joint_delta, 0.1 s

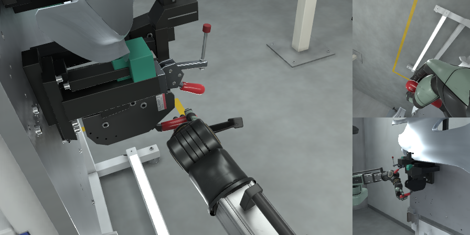R joints 34 103 106 83 -23 -54 -154, 625 -506 1162, 56 -83 1, -1 -2 -100, 4, tips 17 45 121, 22 67 126, 4 62 125, -13 60 122. Torso joints 630. Camera 347 37 1701, 37 -65 -67, -90 -42 -9

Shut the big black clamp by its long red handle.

R491509500500472481492496t500504498i499486496m500495498r501498499
